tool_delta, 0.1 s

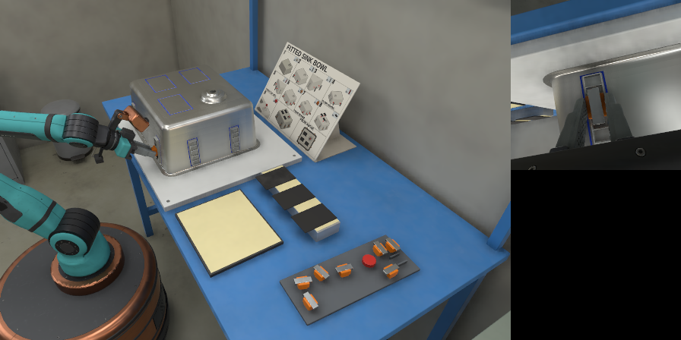R -343 730 1005, 69 61 39, -50 1 86, 23. Base. Camera 794, 0 63 78, 100 0 0

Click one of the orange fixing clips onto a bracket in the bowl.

R499501501500499501514 B500500500
